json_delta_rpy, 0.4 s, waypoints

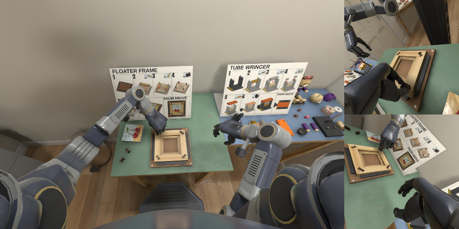R 345 -245 117, 0 0 -100, 82 58 0, 38, tips 15 20 124, 24 73 125, 7 73 125, -10 40 66, -21 39 59. L 423 53 52, -2 -4 -100, 63 77 -4, 0, tips 15 -37 125, 16 -54 126, 7 -44 64, -10 -42 57, -22 -41 52. Base. Camera 103 -4 710, 54 -3 -84, -5 -100 0

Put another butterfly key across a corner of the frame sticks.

{"right": {"position": {"x": 0.1, "y": 0.1, "z": 0.0}, "thumb": {"thumb_x": -0.1, "thumb_y": 0.1, "thumb_z": 0.0}, "index": {"index_x": 0.0, "index_y": 0.2, "index_z": 0.0}, "middle": {"middle_x": 0.0, "middle_y": 0.8, "middle_z": 0.0}, "ring": {"ring_x": 0.0, "ring_y": 0.0, "ring_z": 0.1}, "little": {"little_x": 0.1, "little_y": 0.0, "little_z": 0.1}}, "left": {"position": {"x": -1.1, "y": 2.7, "z": -0.5}, "rotation": {"roll": -1.0, "pitch": 0.6, "yaw": -1.0}, "thumb": {"thumb_x": 0.9, "thumb_y": -9.5, "thumb_z": -2.7}, "index": {"index_x": 1.1, "index_y": 8.7, "index_z": -3.0}, "middle": {"middle_x": 0.0, "middle_y": -0.1, "middle_z": 0.0}, "ring": {"ring_x": -0.3, "ring_y": 0.6, "ring_z": -0.1}, "little": {"little_x": 0.4, "little_y": 0.0, "little_z": -0.1}}, "base": {"forward": -0.2, "left": 0.2, "turn_left": 0.0}}
